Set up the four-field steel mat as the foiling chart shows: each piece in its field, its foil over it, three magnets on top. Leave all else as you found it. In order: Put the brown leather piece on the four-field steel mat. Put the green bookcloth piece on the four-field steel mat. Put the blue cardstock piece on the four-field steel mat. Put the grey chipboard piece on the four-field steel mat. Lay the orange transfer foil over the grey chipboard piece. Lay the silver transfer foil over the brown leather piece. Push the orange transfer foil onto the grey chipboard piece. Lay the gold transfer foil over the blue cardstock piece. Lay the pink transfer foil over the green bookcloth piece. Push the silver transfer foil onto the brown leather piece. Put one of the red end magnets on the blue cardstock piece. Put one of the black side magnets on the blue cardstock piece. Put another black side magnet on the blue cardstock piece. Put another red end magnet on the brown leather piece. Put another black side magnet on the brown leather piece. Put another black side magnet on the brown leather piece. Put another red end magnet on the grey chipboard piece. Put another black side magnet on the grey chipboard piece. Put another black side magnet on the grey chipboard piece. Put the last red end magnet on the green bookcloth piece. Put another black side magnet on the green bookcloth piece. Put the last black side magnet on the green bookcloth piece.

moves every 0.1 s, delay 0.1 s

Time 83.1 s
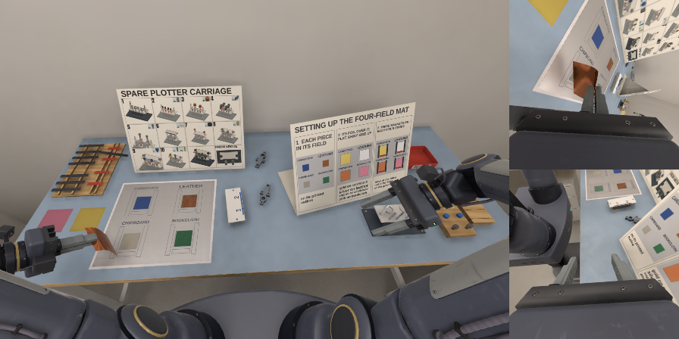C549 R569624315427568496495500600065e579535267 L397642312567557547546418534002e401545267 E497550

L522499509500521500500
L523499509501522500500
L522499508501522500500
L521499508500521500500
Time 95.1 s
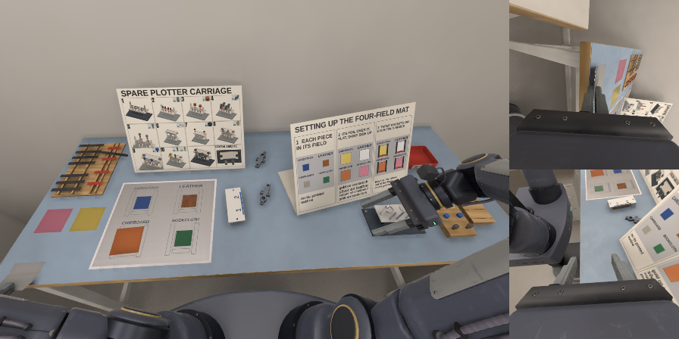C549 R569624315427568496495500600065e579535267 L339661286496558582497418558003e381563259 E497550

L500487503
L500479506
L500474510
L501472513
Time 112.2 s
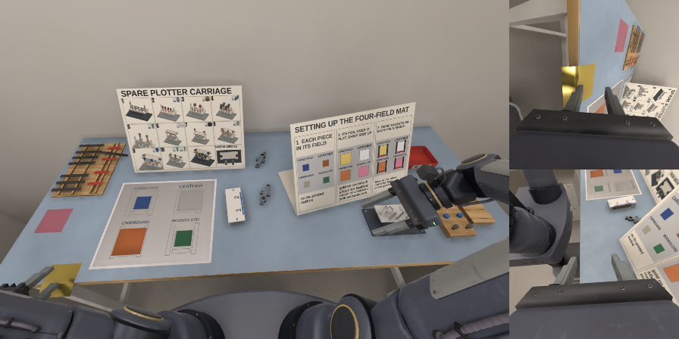C549 R569624315427568496495500600065e579535267 L366657290496557582497418557040e392551259 E497550

L502512475
L501520484
L500523498
L499519510
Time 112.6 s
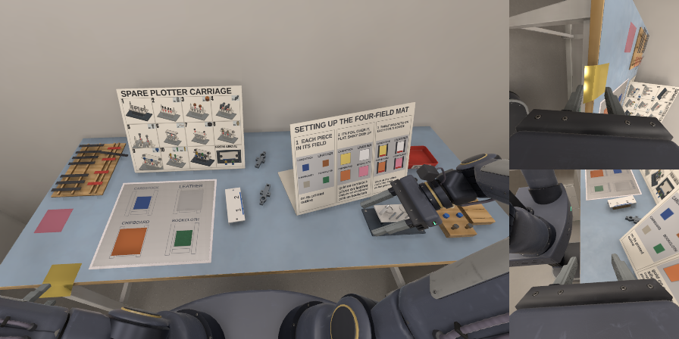C549 R569624316427568496495500600065e579535267 L367663282496558582497418558040e387555257 E497550

L499509515
L500497515
L500488509
L501484503
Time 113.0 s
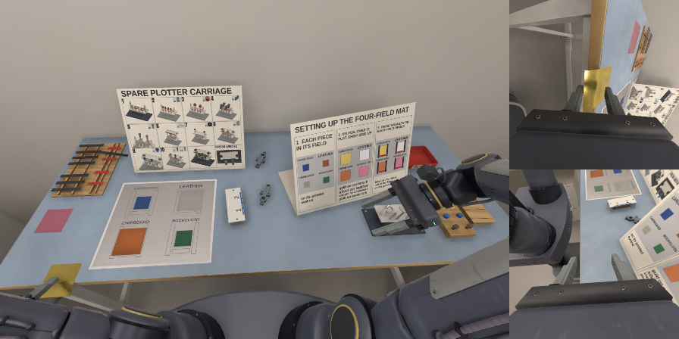C549 R569624315427568496495500600065e579535267 L366665287496558581497418558040e385558259 E497550

L500488499
L500494499
hold
hold
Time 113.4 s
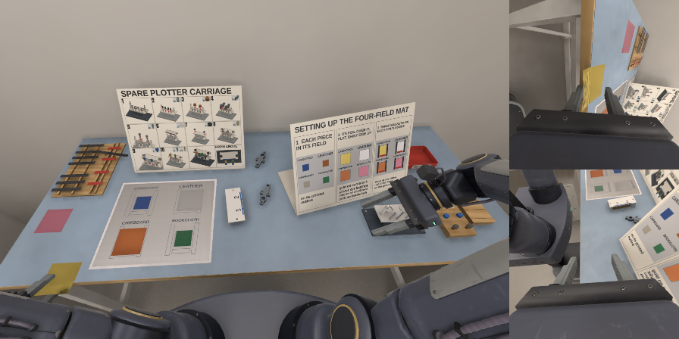C549 R569624315427568496495500600065e579535267 L366661288496558581497418558040e388554259 E497550

L500499499500500500466
hold
hold
L501500500
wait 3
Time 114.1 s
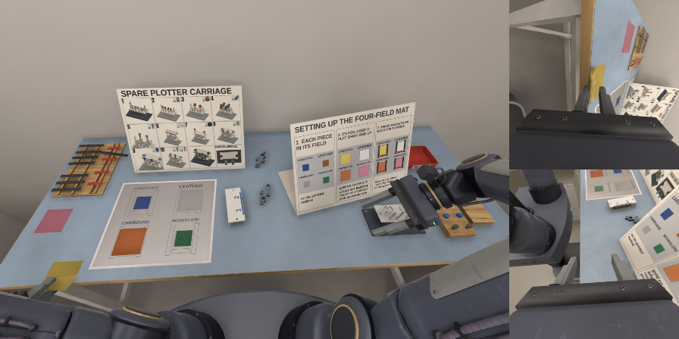C549 R569624315427568496495500600065e579535267 L366661288496558581497419558011e389554259 E497550

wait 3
L500498500
L500491502
L500483504
L500476508
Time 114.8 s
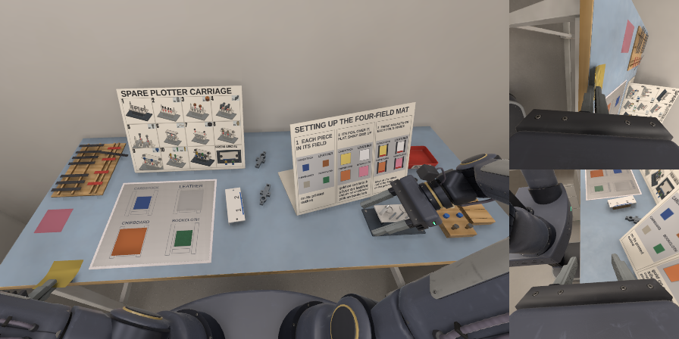C549 R569624315427568496495500600065e579535267 L366659288496558581497419558003e392551258 E497550

L500473511
L500470515
L502471518500502500500
L508476523500507500500
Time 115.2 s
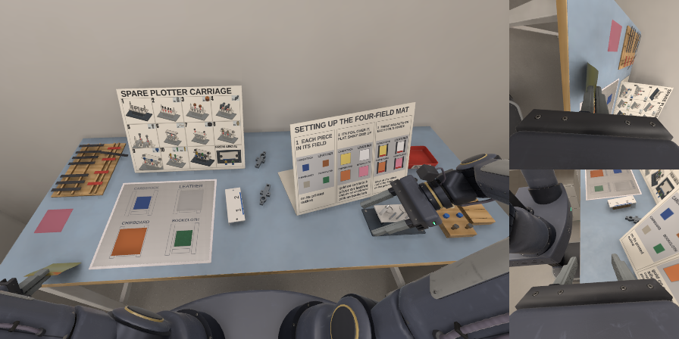C549 R569624315427568496495500600065e579535267 L366648294496558581497419558003e402543256 E497550

L514484526500513500500
L519491528501519500500
L522496529501522500500
L523500527500522500500
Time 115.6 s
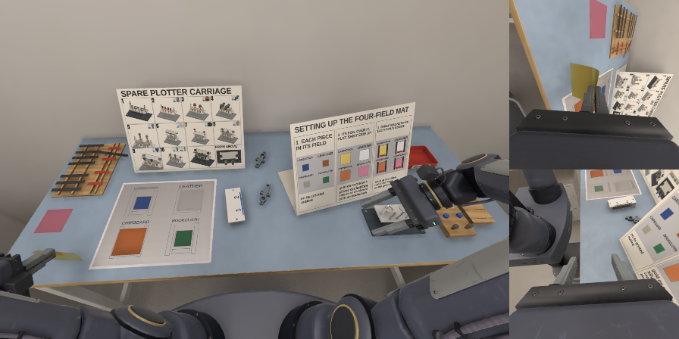C549 R569624315427568496495500600065e579535267 L372642305512558581509418557003e404541258 E497550

L524499528500522500500
L523499527500521500500
L523499527500522500500
L523499526500522500500
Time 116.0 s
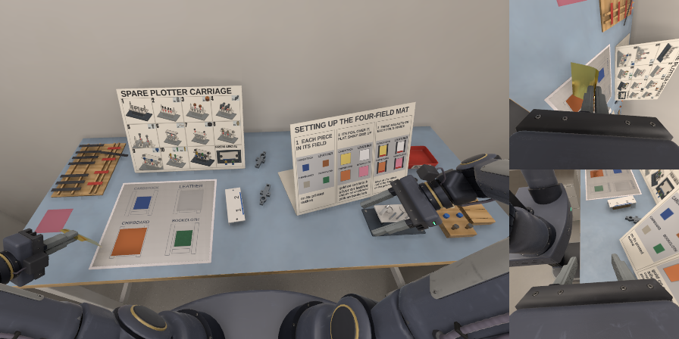C549 R569624315427568496495500600065e579535267 L381642316536558573526419552003e402544262 E497550

L523499526500522499500
L523499526500522499500
L522499525501522500500
L522499525501522500500
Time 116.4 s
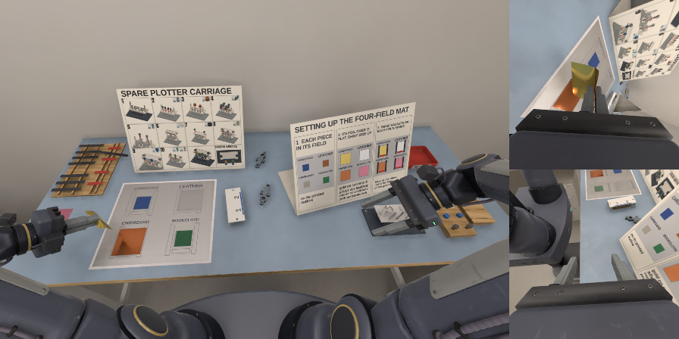C549 R569624315427568496495500600065e579535267 L391642327558558557540419542003e399548269 E497550

L522499525500522500500
L522499525500521500500
L521499524500521500500
L521499524500522500500
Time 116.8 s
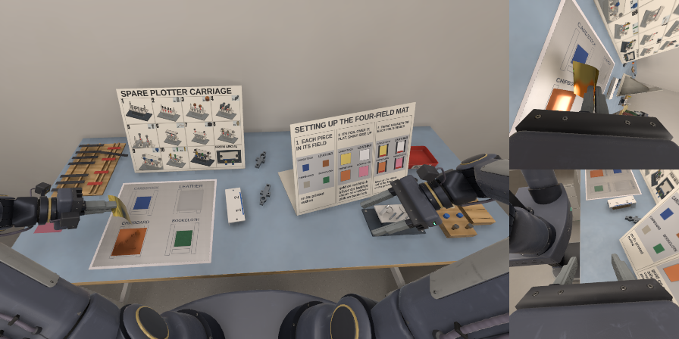C549 R569624315427568496495500600065e579535267 L400642338573558537551418527003e397553279 E497550

L521499525500522500500
L519499523500521500500
L518500521500519499500
L513504514501513499500
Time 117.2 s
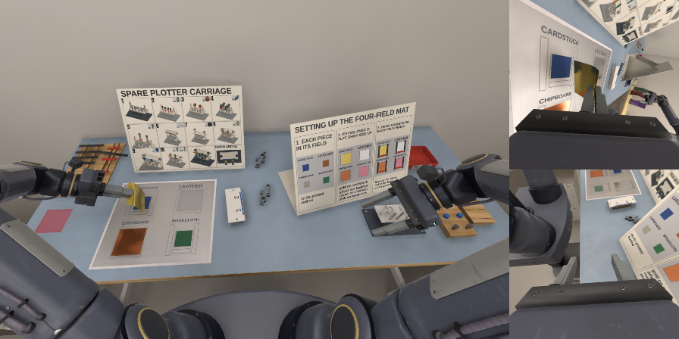C549 R569624315427568496495500600065e579535266 L408642348581558513557418510003e397561291 E497550

L508509508501508500500
L503507503
L501503501500501500500
L500500499
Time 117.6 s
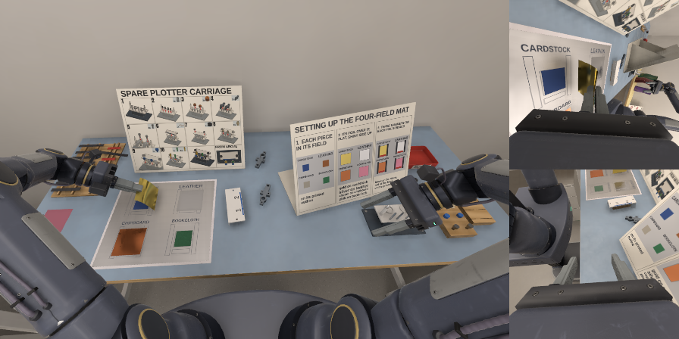C549 R569624315427568496495500600065e579535266 L411645351582557505557418504003e396564295 E497550

hold
hold
hold
hold
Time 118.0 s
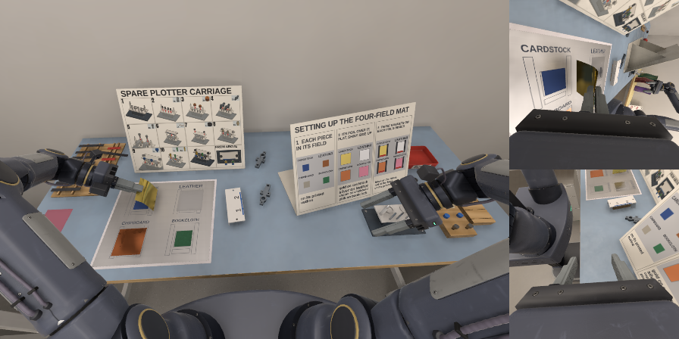C549 R569624315427568496495500600065e579535266 L411645351582557505557418504003e396564295 E497550

L494506499
L487513498
L482517498
L480517498
L481516498
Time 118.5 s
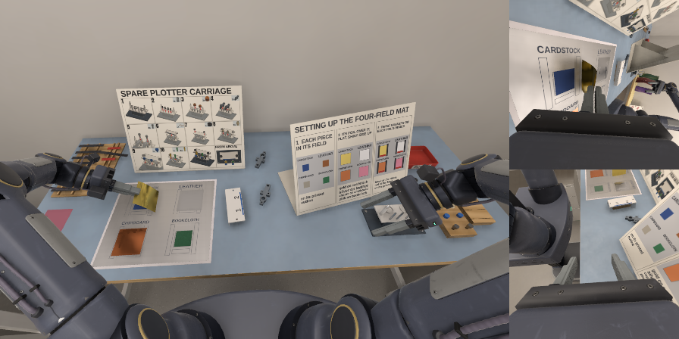C549 R569624315427568496495500600065e579535266 L405650351582557505557418504003e393570297 E497550

L482517497
L485515498
L488515498
L492512499
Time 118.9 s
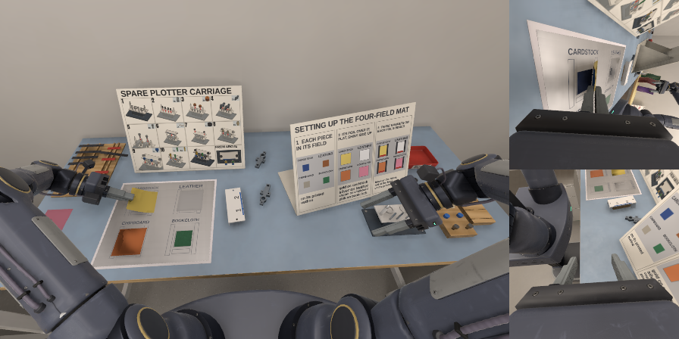C549 R569624315427568496495500600065e579535266 L399656350582557504557418504003e390576299 E497550

L494509499
L497505499
L499502499
hold
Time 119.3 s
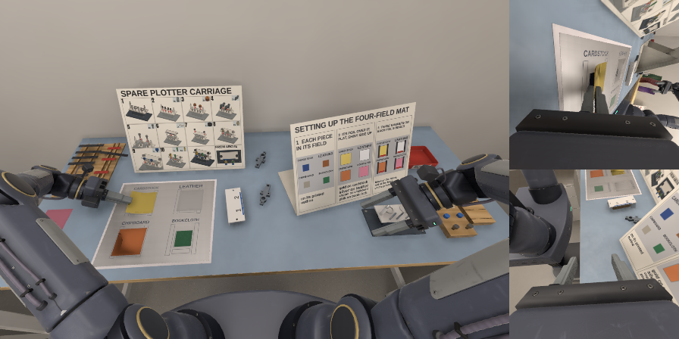C549 R569624315427568496495500600065e579535266 L396661350582557505557418504003e388580299 E497550

hold
hold
L500499499500501500513
hold
hold
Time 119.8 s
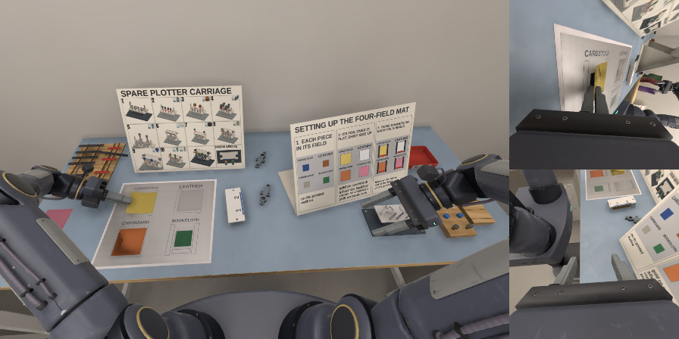C549 R569624315427568496495500600065e579535266 L396661350582557504557418504003e388580300 E497550

hold
hold
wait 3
L501499499500500504500
L501500499500500510500
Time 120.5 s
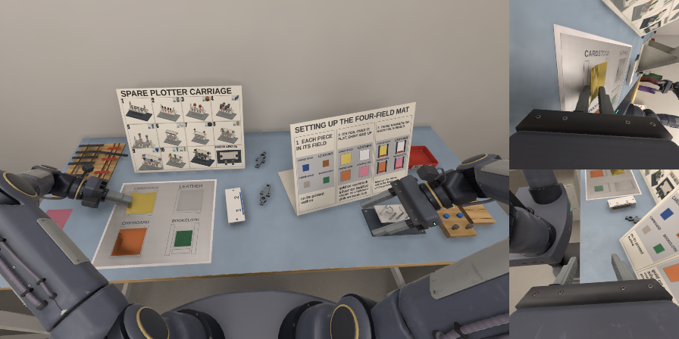C549 R569624315427568496495500600065e579535266 L396661350582557504557418504015e388580300 E497550

L501500499500500516500
L500501500499500520500
L500500500499500522500
L500500499499500522500
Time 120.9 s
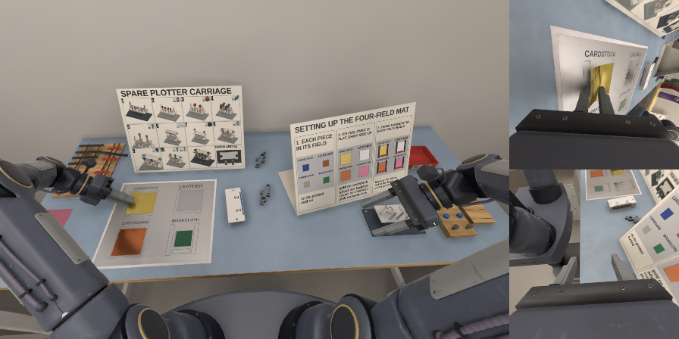C549 R569624315427568496495500600065e579535266 L396661350566575503575434504016e394571299 E497550

L497499499499500520500
L493499499499500515500
L489496499499500511500
L487491498500500507500
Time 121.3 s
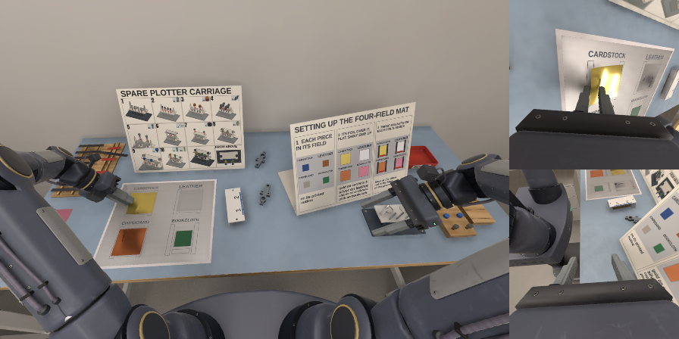C549 R569624315427568496495500600065e579535266 L394661350545589502589455505016e402561298 E497550

L486483498500499502500
L484474497501497497500
L480475496503491494500e494497490
L475483494506482493500
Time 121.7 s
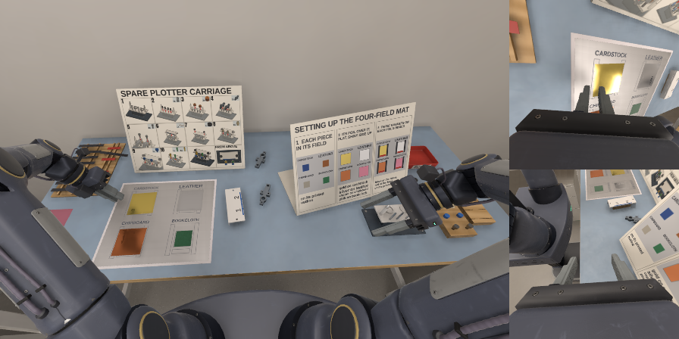C549 R569624315427568496495500600065e579535266 L387653349545589506589455509016e402558294 E497550

L471493493507475493500
L470497492508472493500
L468498492508470493500
L466497491508469493500
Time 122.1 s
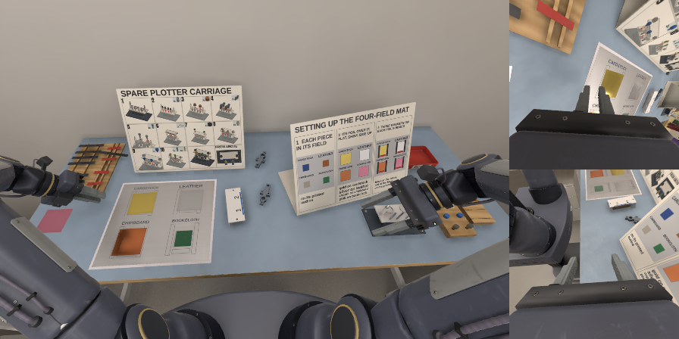C549 R569624315427568496495500600065e579535266 L376651347547583530577445533016e398557288 E497550

L466497491508470493500
L465497491508470493500
L464497490509470493500
L464497490509470493500
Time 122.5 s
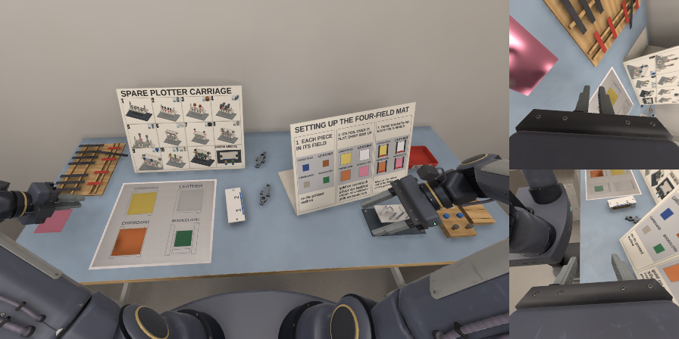C549 R569624315427568496495500600065e579535267 L359650343534573560547432556016e392557278 E497550

L465497490508470493500
L464497490508470493500
L464497489508471494500
L466497489507472494500
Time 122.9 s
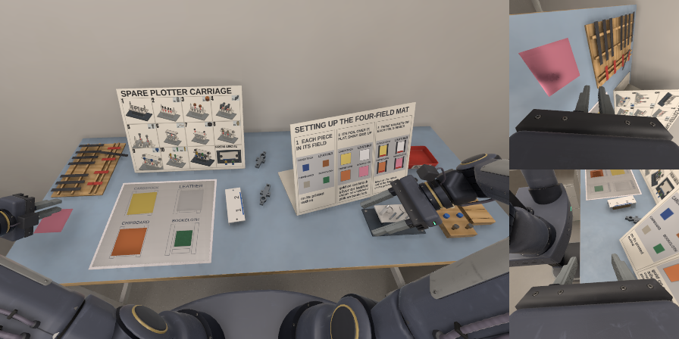C549 R569624315427568496495500600065e579535267 L346649340514564576519423561016e390557274 E497550

L474502491506478495500
L484511493504486497500
L492514496502494499500
L498508499501498500500
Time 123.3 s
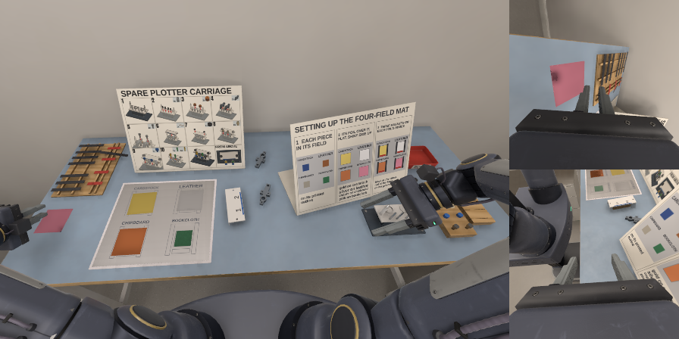C549 R569624315427568496495500600065e579535267 L336652337496558582497418558016e387559271 E497550

L500502499
L501500499
hold
hold
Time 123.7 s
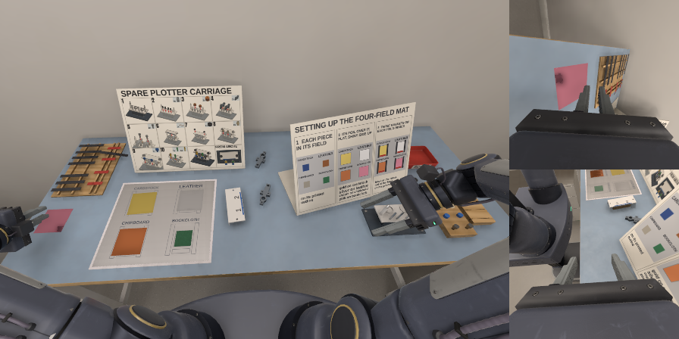C549 R569624315427568496495500600065e579535267 L336653337496557582497418557016e386560271 E497550

hold
L501505499500500500524
L501511500
L501513500
L501510499
